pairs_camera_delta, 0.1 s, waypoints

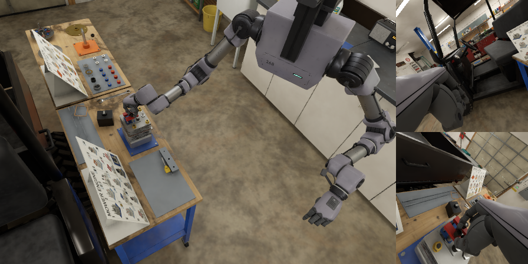R -328 -91 1358, -8 61 79, -79 -53 32, 9, tips 14 30 124, 22 63 125, 5 44 65, -12 42 57, -28 40 52. L 413 328 1036, -38 70 60, 58 -32 75, 0, tips 21 -44 80, 20 -47 125, 5 -44 74, -11 -40 66, -27 -37 60. Base. Camera 1256, 9 -61 -78

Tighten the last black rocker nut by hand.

R: position x=+0 y=+0 z=+0 rotation rx=+0.8 ry=-5.5 rz=-7.1 grip=+2 thumb thumb_x=+1 thumb_y=-2 thumb_z=+0 index index_x=+0 index_y=+2 index_z=+0 middle middle_x=+0 middle_y=+0 middle_z=+9 ring ring_x=+0 ring_y=-2 ring_z=+9 little little_x=+0 little_y=-2 little_z=+6 | L: rotation rx=+0.0 ry=-0.2 rz=-0.1 thumb thumb_x=+0 thumb_y=-1 thumb_z=+0 index index_x=+0 index_y=+0 index_z=+0 middle middle_x=+0 middle_y=+0 middle_z=+0 ring ring_x=+0 ring_y=+0 ring_z=+0 little little_x=+0 little_y=+0 little_z=+0 | base forward=+0 left=+0 turn_left=+0.0
